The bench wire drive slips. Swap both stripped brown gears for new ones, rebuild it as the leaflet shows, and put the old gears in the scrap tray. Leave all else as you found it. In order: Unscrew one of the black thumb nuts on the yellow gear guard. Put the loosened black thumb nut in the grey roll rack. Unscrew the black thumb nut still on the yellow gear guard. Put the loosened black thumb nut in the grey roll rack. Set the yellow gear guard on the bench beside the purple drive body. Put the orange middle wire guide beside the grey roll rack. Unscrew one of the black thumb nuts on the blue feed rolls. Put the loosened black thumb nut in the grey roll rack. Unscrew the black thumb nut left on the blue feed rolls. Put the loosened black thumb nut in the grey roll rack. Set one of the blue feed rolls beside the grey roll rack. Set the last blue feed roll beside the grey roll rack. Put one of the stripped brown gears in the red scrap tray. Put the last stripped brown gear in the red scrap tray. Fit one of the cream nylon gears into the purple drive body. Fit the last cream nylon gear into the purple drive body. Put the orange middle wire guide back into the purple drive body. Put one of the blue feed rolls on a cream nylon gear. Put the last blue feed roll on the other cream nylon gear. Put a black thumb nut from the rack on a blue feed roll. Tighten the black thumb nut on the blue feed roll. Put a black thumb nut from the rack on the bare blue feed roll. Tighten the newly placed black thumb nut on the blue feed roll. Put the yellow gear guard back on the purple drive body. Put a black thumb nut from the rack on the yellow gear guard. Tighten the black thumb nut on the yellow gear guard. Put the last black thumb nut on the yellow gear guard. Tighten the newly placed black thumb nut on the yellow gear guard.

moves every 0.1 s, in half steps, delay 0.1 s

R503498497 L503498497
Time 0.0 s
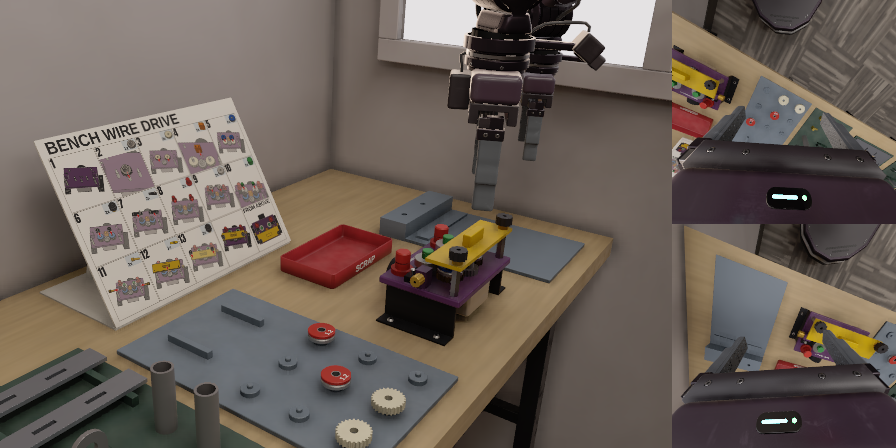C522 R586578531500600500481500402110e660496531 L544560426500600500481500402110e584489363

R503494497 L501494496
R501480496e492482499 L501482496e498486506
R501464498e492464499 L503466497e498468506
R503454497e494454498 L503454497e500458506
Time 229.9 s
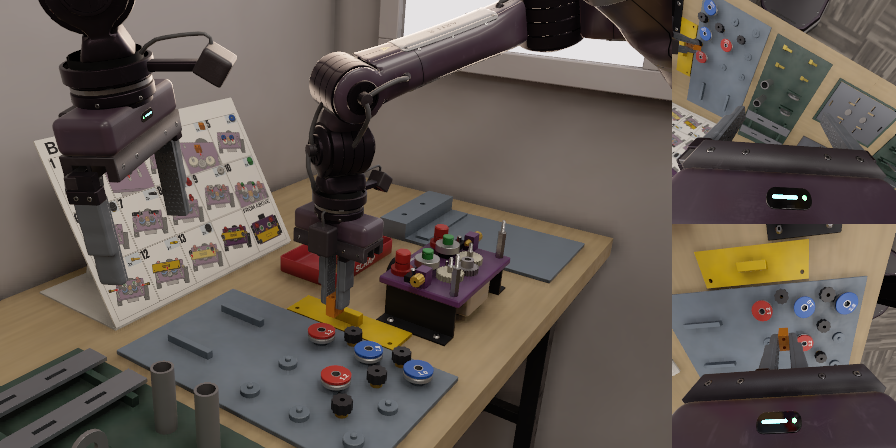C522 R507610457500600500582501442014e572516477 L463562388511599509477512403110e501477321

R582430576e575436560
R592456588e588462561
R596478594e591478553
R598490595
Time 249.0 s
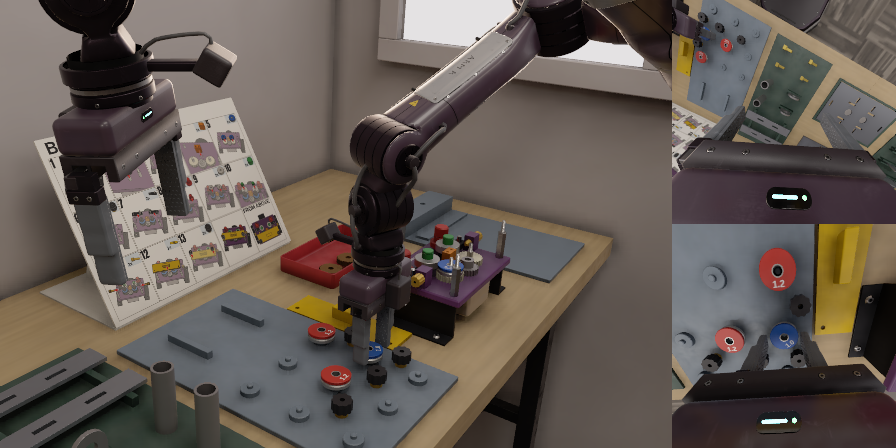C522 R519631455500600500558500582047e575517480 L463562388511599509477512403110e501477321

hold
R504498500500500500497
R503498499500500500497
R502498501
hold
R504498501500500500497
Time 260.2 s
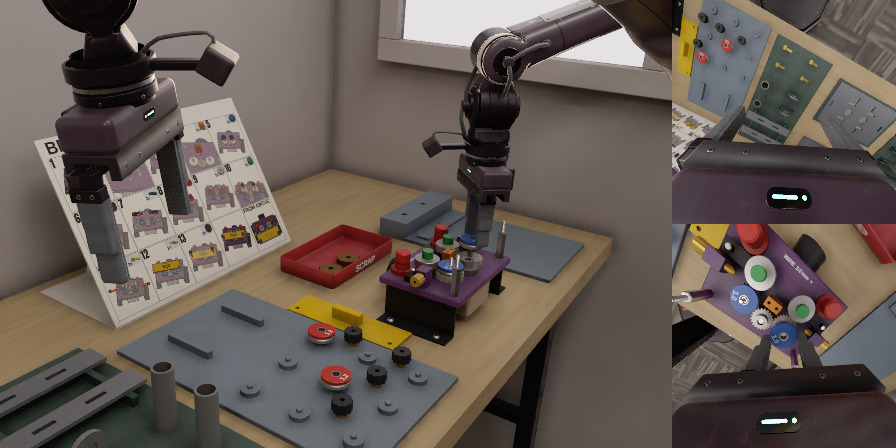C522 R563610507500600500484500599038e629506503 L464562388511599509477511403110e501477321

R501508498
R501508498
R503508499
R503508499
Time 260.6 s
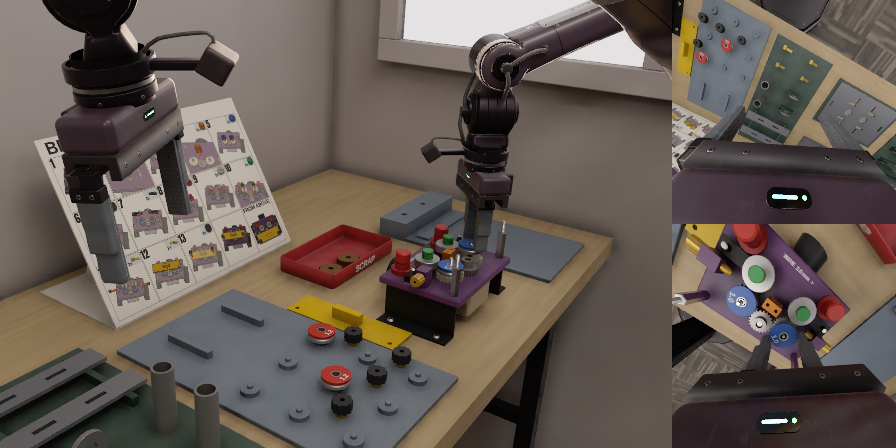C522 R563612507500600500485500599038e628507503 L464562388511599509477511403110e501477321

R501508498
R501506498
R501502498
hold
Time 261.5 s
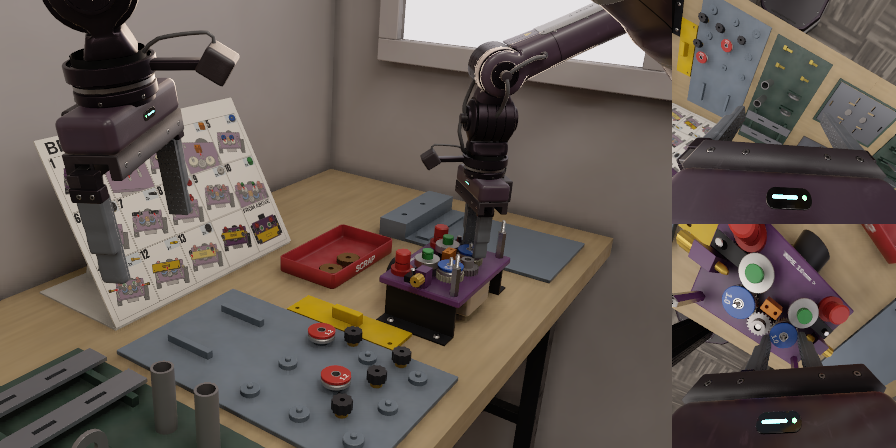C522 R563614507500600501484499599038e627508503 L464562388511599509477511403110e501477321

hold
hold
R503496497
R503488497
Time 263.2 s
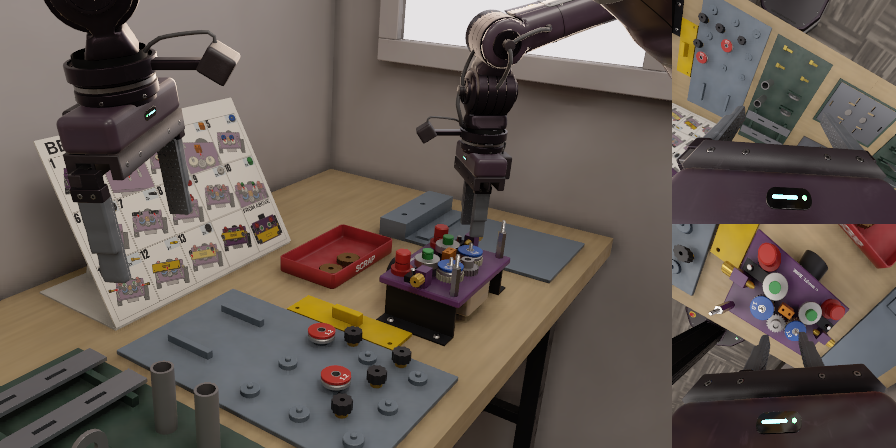C522 R556602496499600500495500600040e624503502 L464562388511599509477511403110e501477321

R432492389500536500500
R431504386498542499500
R435514388498548499500
R440534396500548500500
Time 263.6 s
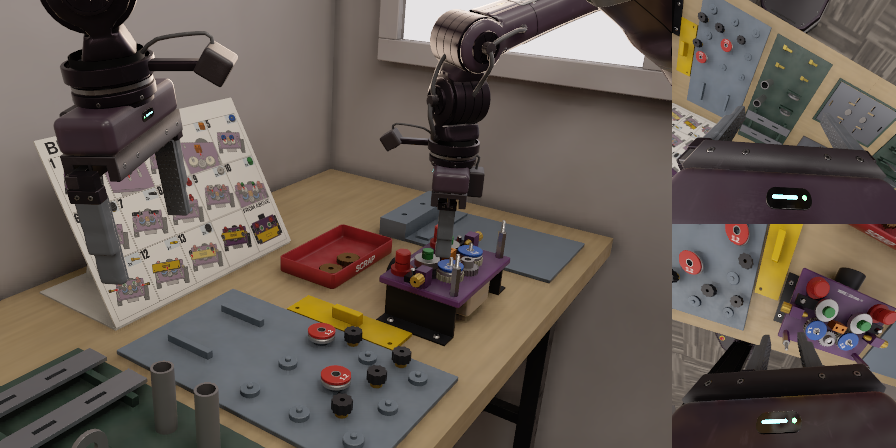C522 R543602474500600500522500598038e609504500 L464562388511599509477511403110e501477322

R448554408500544500500
R462576429499538502503e424550463
R474590453499530502500
R487574478499520502500
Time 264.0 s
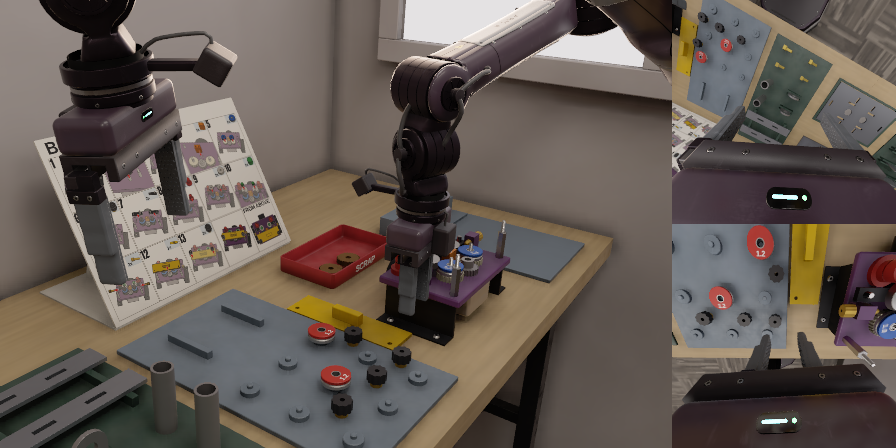C522 R532616456501600500551499586038e589513492 L463562388511599509477512403110e501477321

R497550492501510503500
R500528500501504503497
R502512501
R502504501500500500497
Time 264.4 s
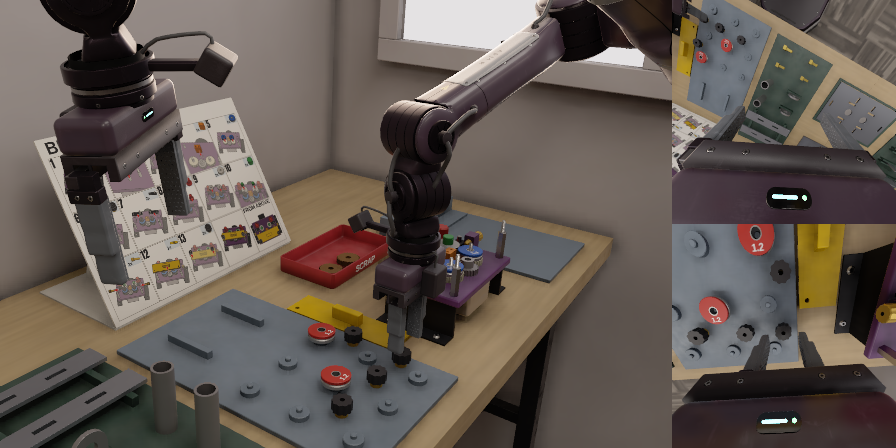C522 R530626454500600500558500582041e585520488 L464562388511599509477511403110e501477321

hold
hold
hold
hold
R504498500500500500503
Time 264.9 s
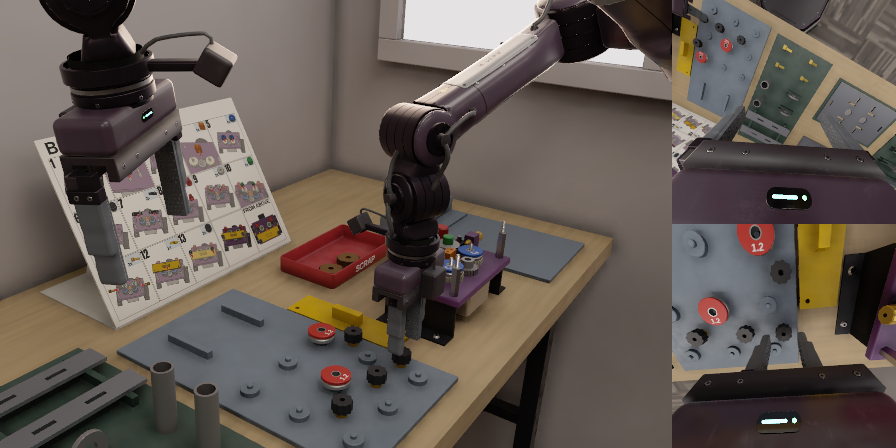C522 R530627454500600500558500582038e585521488 L464562388511599509477512403110e501477321

hold
R502500501499500502497
hold
R504498501500500500497
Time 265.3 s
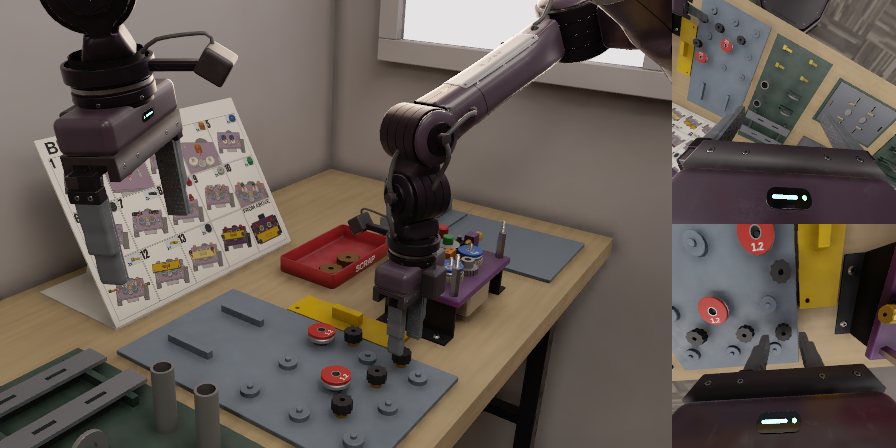C522 R530627454500600500558500582041e585521488 L464562388511599509477512403110e501477321

R503500499500500500497
R500508500
R499516504
R499520502
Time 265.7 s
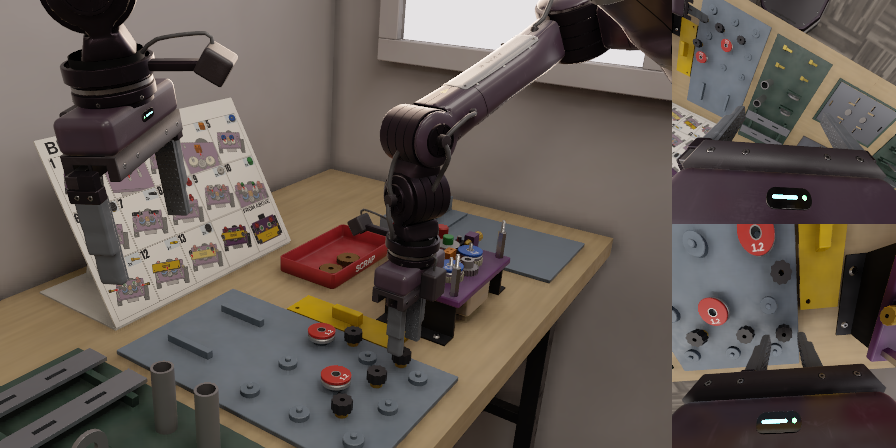C522 R530628454500600500558500582038e584522488 L464562388511599509477512403110e501477321

R501518498
R501512498500500500503
R502506501
hold
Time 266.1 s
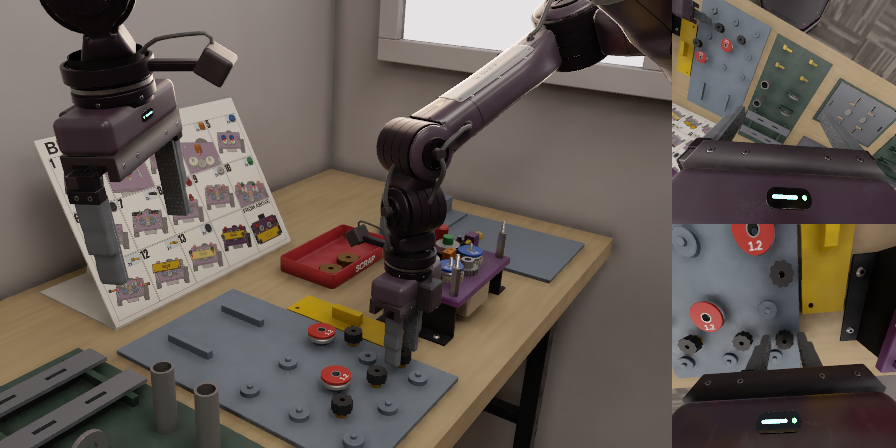C522 R529632454500600500558500582038e584524487 L464562388511599509477512403110e501477321

R504500500
R503500499500500500497
hold
R502498501500500500497
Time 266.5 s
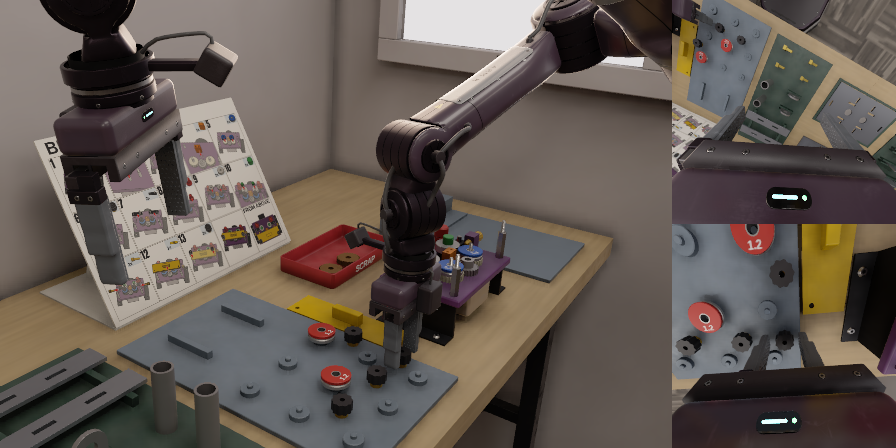C522 R529632454500600500558500582041e583524487 L464562388511599509477512403110e501477321

hold
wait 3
R504498501500500500503
R506500502
hold
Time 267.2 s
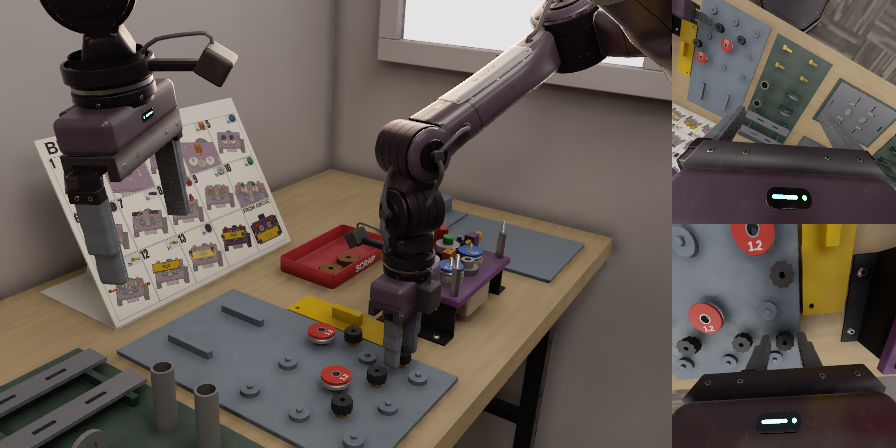C522 R529632454500600500558500582038e583524487 L464562388511599509477512403110e501477321

R504500501500500500497
hold
hold
R503498499
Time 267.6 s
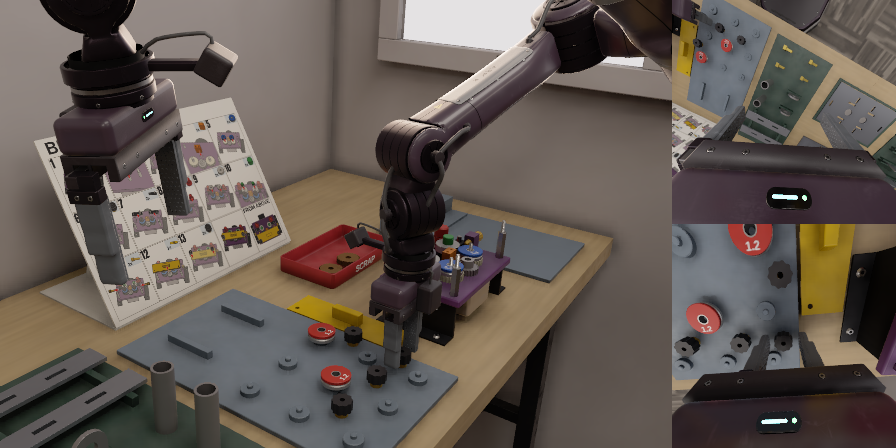C522 R529632454501600500558500582040e584524487 L464562388511599509477512403110e501477321

R503498499499500502506
hold
hold
R502498501500500500484
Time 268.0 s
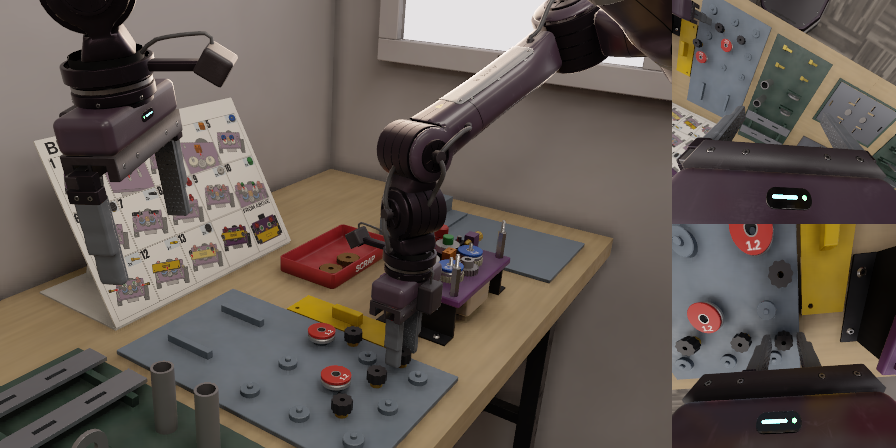C522 R529632454500600500558500582036e584524487 L464562388511599509477512403110e501477321

hold
hold
hold
hold
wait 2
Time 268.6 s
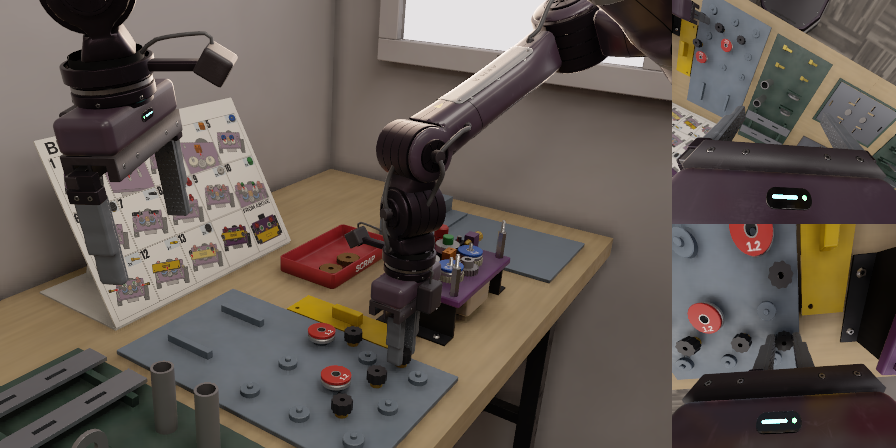C522 R529632454500600500558500582024e584524487 L464562388511599509477512403110e501477321

hold
R504490500
R504474501
R503452503500496500500
R504426501500488500500
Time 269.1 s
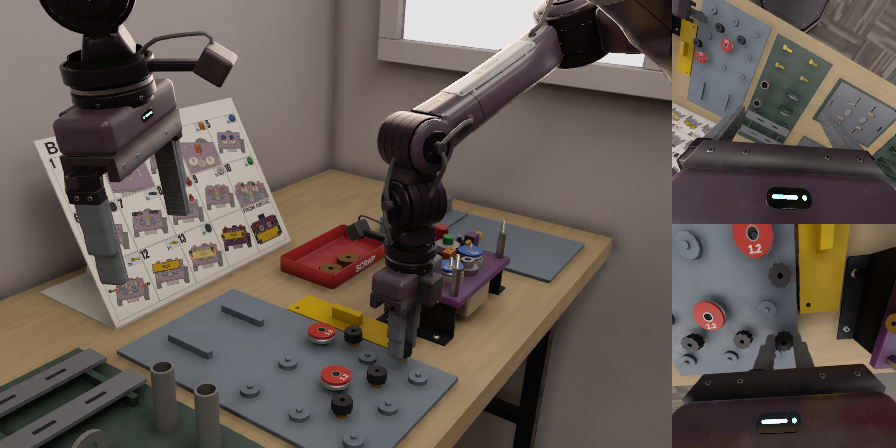C522 R529626454500600500556500583024e585521488 L464562388511599509477512403110e501477321

R507412509500464500500
R510410517500434500500e513428510
R518416531500414500500e523424511
R531424547501404498500e542436519
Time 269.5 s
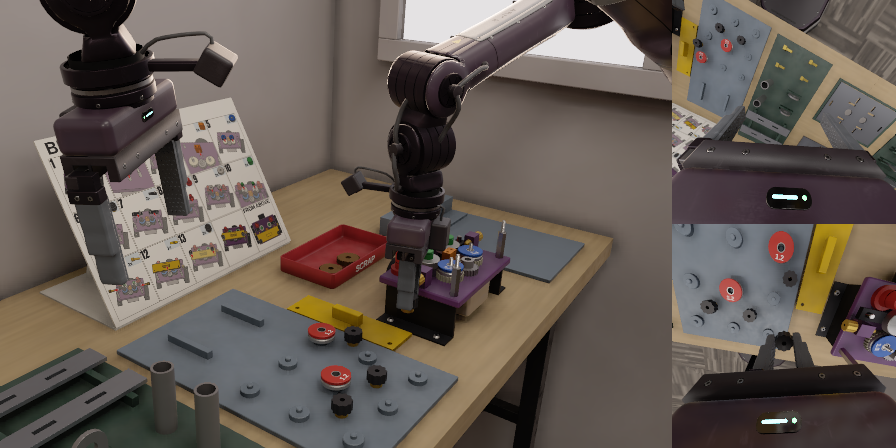C522 R531609457499600500523500597024e588510491 L464562388511599509477512403110e501477321

R543440560501402498500e554448522
R551462572500400500500
R553482577500400500500
R551498578500400500500
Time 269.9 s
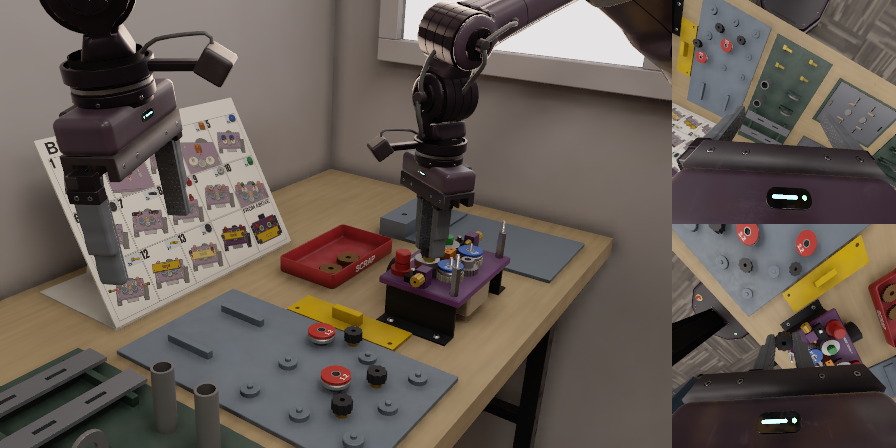C522 R540598471500600500449500586024e601498496 L464562388511599509477512403110e501477321

R547510577500400500500
R544520574501402498500e536490508
R535524559501414498500e521502506
R520526536500434500500e510518506
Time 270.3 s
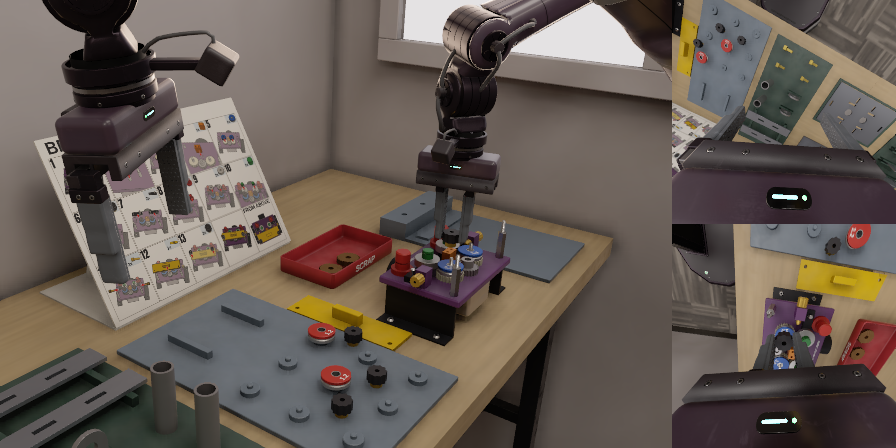C522 R550601488500600500404500529024e613495499 L464562388511599509477511403110e501477321

R509524514500458500500e499518504
R502514505
R501508498
R501504498502500501500
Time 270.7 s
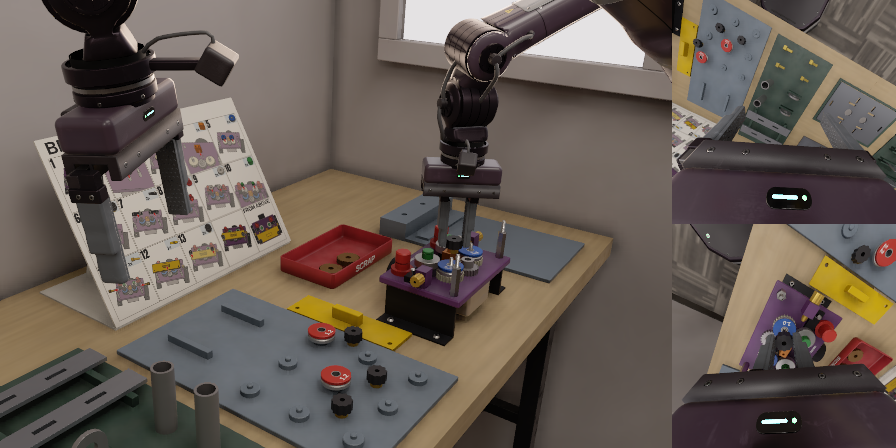C522 R551606492500600500400500504024e615498500 L464562388511599509477511403110e501477321

hold
R503500499
hold
hold
hold
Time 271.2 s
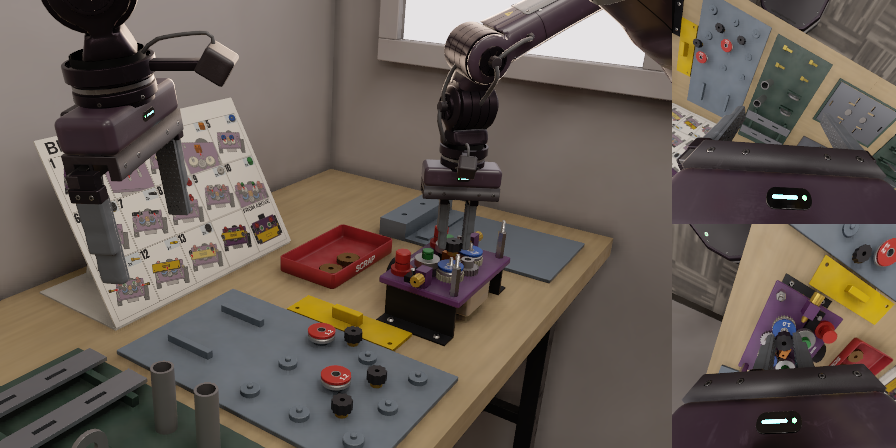C522 R551606492500600500400500503024e615498500 L464562388511599509477511403110e501477321

hold
hold
R501498496
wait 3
R502500501
R502502501
R502506501
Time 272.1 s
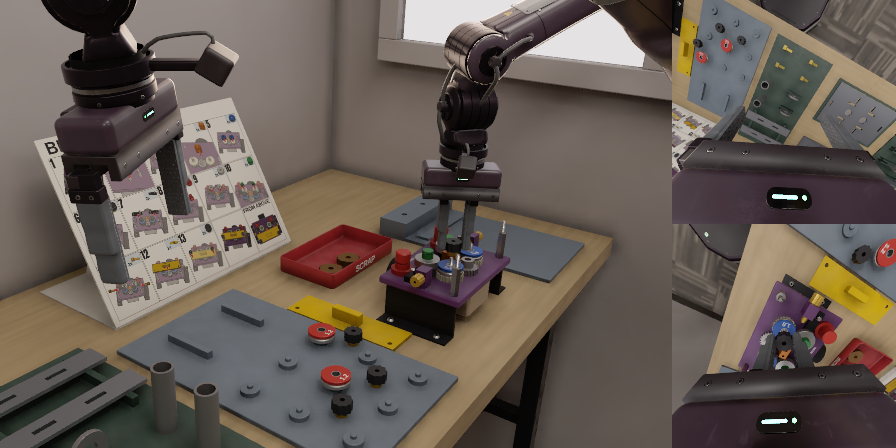C522 R551607492500600500400500503024e614498500 L464562388511599509477511403110e501477321

R502508501
R503508499
R503508499
R503510499
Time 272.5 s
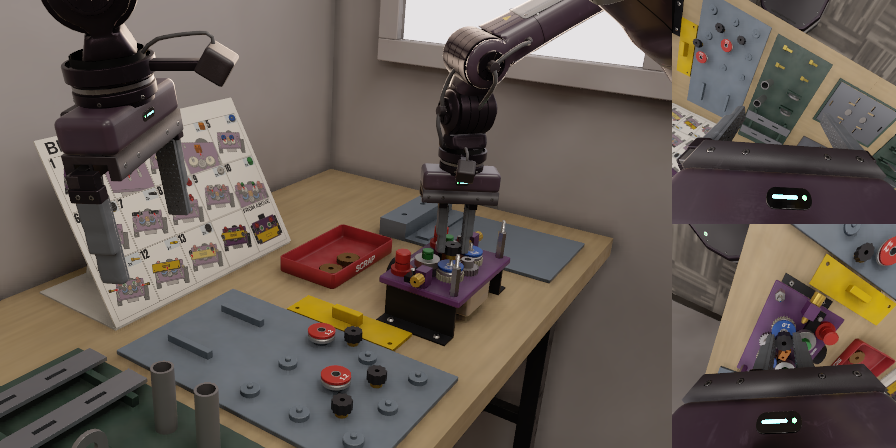C522 R551608492500600500400500503024e614499500 L464562388511599509477511403110e501477321

R502512501
R502508501
hold
hold
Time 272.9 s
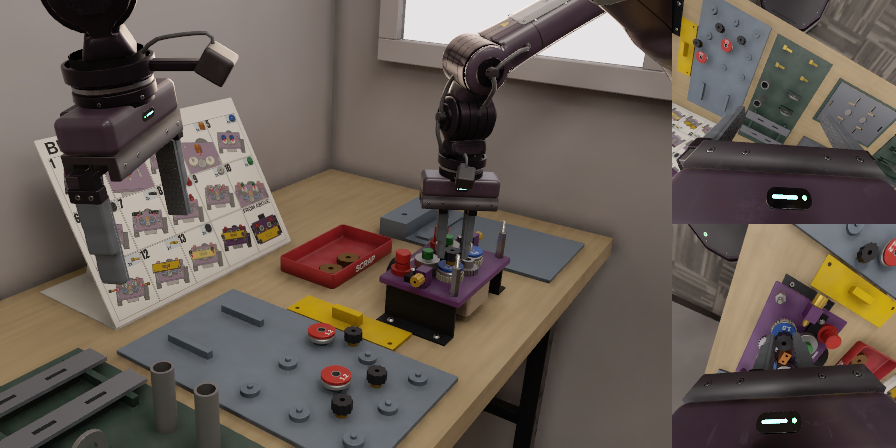C522 R551610492500600500400500503024e613500500 L464562388511599509477512403110e501477321

R502500501500548500500
R502500501500596500500
R502500501500612500500
R504500501500614500500
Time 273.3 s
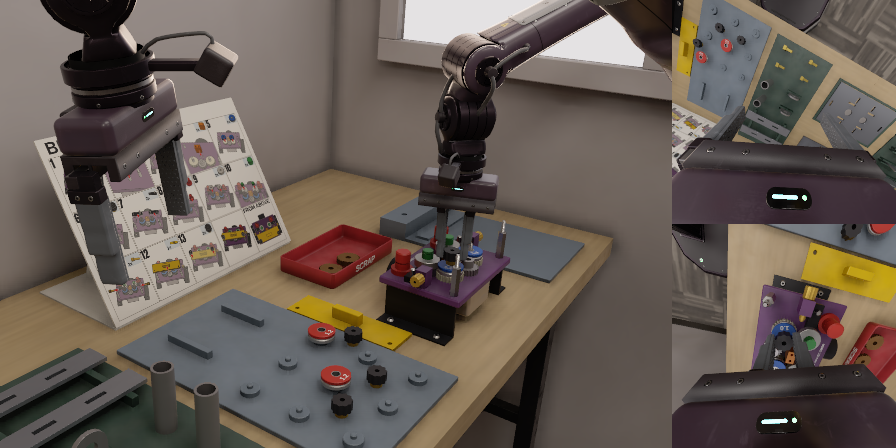C522 R551610492500600500408500538024e614502501 L464562388511599509477511403110e501477322

R504500501502614501500e499518502
R504500501500614500500
R504500501500614500500
R504498500502614501500
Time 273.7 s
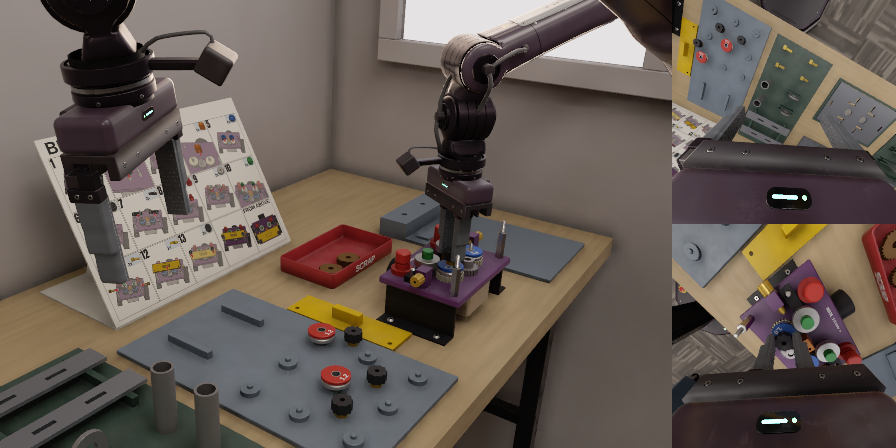C522 R551610492500600500471500596024e616507502 L464562388511599509477512403110e501476321

R504498500500614500500e500514500
R504498500500614500500
R505498498500614500500
R505498498500614500500
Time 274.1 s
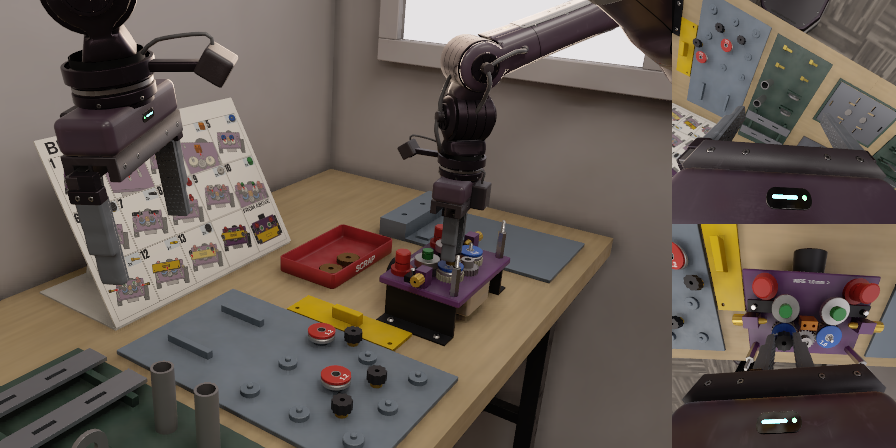C522 R551610492500600500555500583024e618510502 L464562388511599509477511403110e501477321

R503498497500612500500
R503500497500612500500e494512500
R503500497500614500500
R503500497500614500500
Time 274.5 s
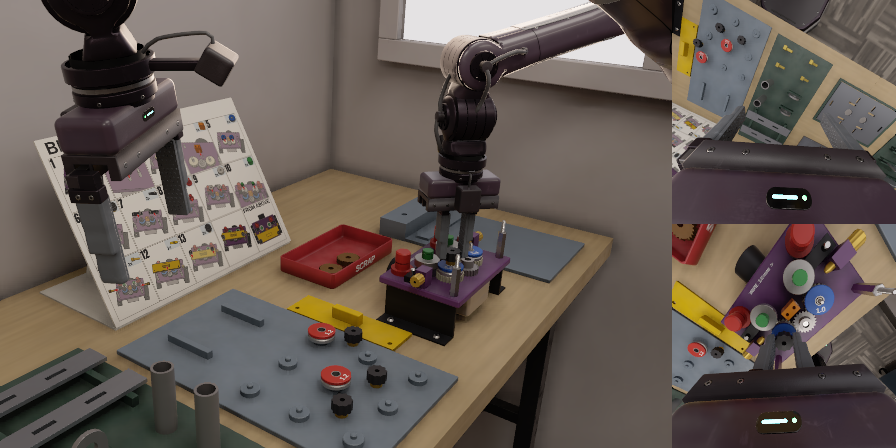C522 R551610492500600500599500511024e619514503 L464562388511599509477511403110e501477321

R503500497500614500500
R503498497500612500500e498508499
R503498497500614500500
R503500497500614500500e498506499
